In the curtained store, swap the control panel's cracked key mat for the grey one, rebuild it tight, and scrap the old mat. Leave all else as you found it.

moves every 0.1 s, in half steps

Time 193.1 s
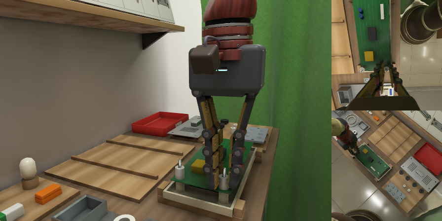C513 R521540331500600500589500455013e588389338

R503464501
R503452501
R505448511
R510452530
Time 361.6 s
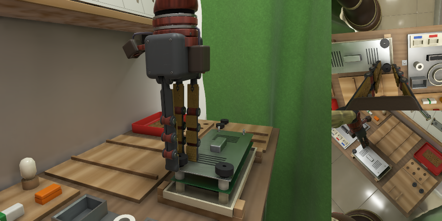C513 R505535340500600500451500413033e581393342

R503496501500514500500
R503496501500530500500
R503496501500566500500
R504496502501602502500
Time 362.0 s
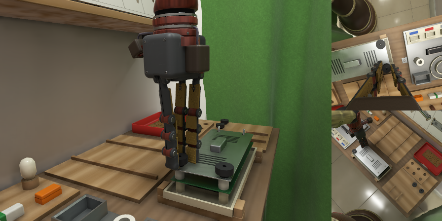C513 R505535339500600500432500427024e581393342

R503496501501622502500
R503496501502626499500
R503496501502626499500
R503496501500626500500
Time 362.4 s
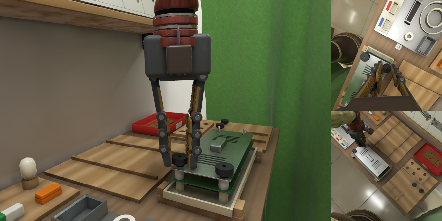C513 R505535339500600500400500506024e581393342

R503496501500628500500
R501496502500628500500
R501496502502626499500
R501496502502626499500
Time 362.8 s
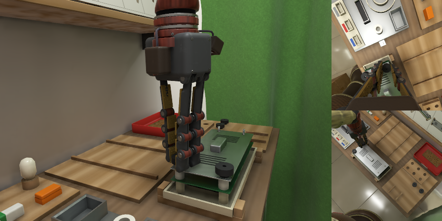C513 R505535339500600500442500582024e581393342

R501496502500626500500
R501496502501628502500
R501496502501628502500
R501496502502622499500
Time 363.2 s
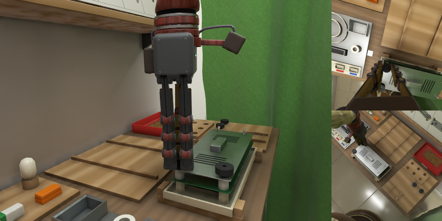C513 R505535339500600500528500596024e581393342

R501496502500592500500
R501496502501562502500
R501496502501546502500
R499496503500542500500
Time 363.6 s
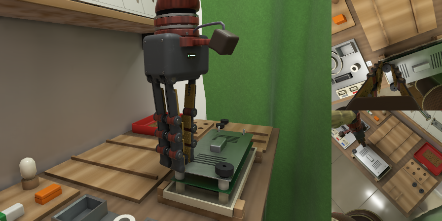C513 R505535339500600500573500568024e581393342

R499496503500542500500
R499496503501546502500
R499496503501574502500
R499496503503606501500
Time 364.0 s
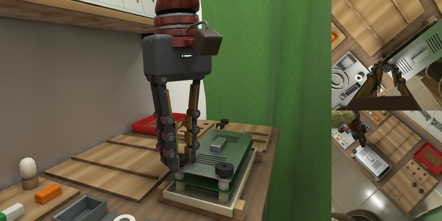C513 R505535339500600500593500536024e581393342

R499496503502624499500
R500496504500620500500
R502496503501594502500
R502496503501562502500
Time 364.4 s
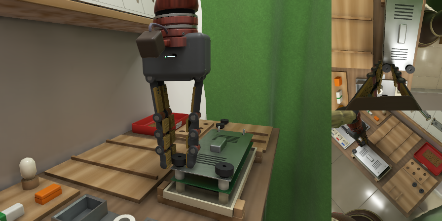C513 R505535339500600499591500459024e581393342

R502496503503546501500
R502496503500542500500
R502496503500542500500
R502496503500546500500
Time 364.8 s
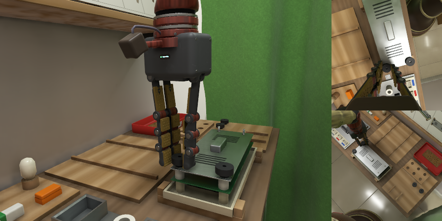C513 R505535339500600499573500432024e581393342

R502496503502574499500
R502496503502596499500
R502496503503572501500
R502496503501532502500
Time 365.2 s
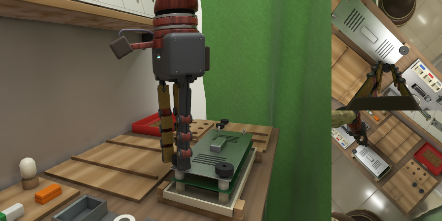C513 R505535339500600500529500404024e581393342

R502496503500506500500
hold
hold
R501496502500500500500
hold
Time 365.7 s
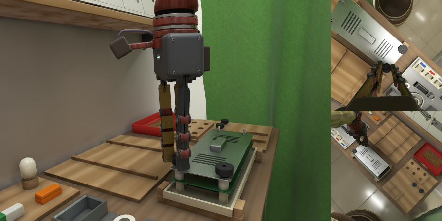C513 R505535339500600499525499403024e581393342

hold
hold
R501496502500500500500
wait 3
R503496501500500500509
R503496501500498500500
R504496502500494500500
R502496503501484502500
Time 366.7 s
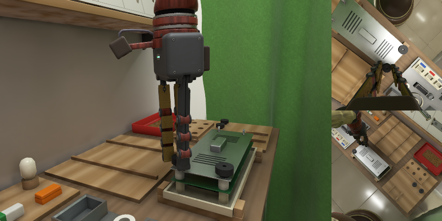C513 R505535339500600500528500404030e581393342

R503496501500470500500
R503496501500434500500
R503498501500398500500
R503498501500378500500
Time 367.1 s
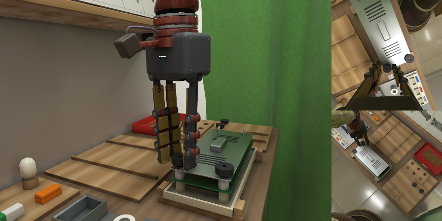C513 R505535340500600500573500432033e581393342

R502498499498374501500
R502496499497374499500
R503496501499374498500
R501496502500372500500
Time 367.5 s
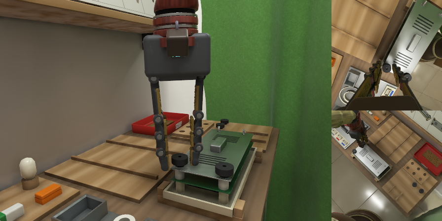C513 R505535339500600500599500515033e581393342

R501498502498372501500
R503498501498374501500
R503498501500374500500
R503496501500374500500
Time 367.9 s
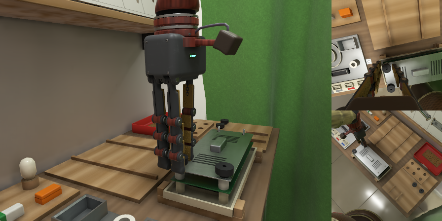C513 R505535339500600500550500587033e581393342

R503496501499374498500
R501496502497374499500
R501498502498374501500
R501498502498374501500
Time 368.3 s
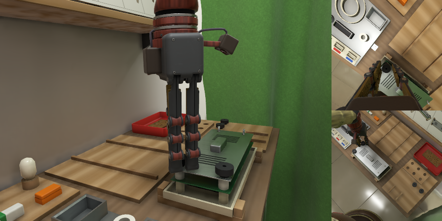C513 R505535340500600500464500593033e581393342

R503496501500372500500
R502496499500372500500
R502496499498374501500
R503498501498374501500
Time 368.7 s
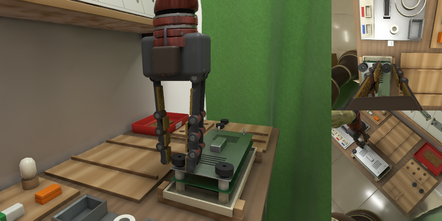C513 R505535339500600500404500530033e581393342

R503496501498374501500
R503496501500374500500
R501496502500374500500
R501498502498372501500
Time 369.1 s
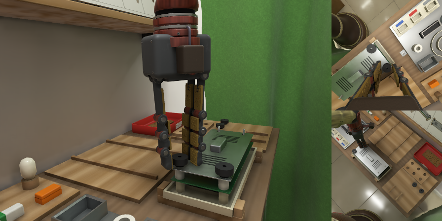C513 R505535340500600500417500444033e581393342

R503498501498382501500
R503496501500424500500
R502496499500468500500
hold
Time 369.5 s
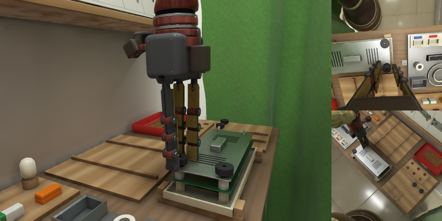C513 R505535339500600500451500413033e581393342

hold
R503496501500502500489
R503496501500506500500
R503496501500514500500
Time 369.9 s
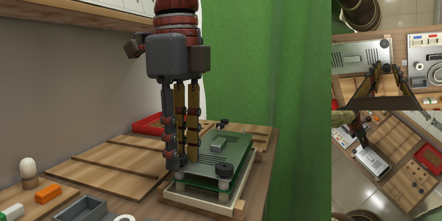C513 R505535339500600500449500414033e581393342

R501496502500528500500
R501498502501566502500
R501498502501602502500
R501498502500622500500
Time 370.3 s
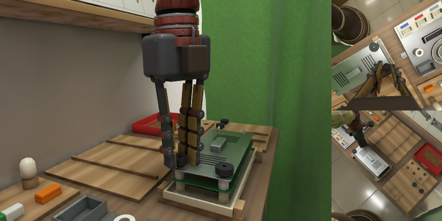C513 R505535339500600500413500452024e581393342

R501498502500626500500
R501498502500628500500
R501498502502628499500
R501496502502626499500
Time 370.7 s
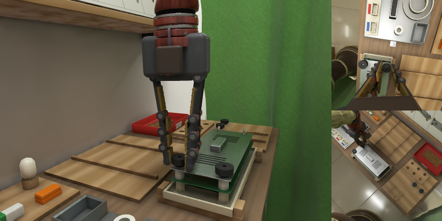C513 R505535339500600500408500539024e581393342

R501496502503626501500
R501496502501626502500
R501496502501628502500
R501496502500628500500
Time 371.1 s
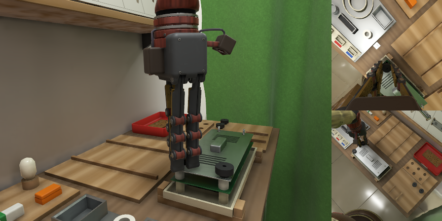C513 R505535339500600500473500596024e581393342

R501496502500626500500
R501496502501626502500
R501496502501622502500
R501496502500594500500
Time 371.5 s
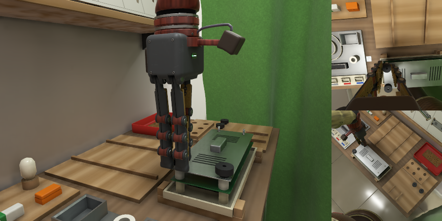C513 R505535339500600500556500583024e581393342

R501496502500562500500
R501496502502546499500
R501496502503542501500
R501496502501540502500
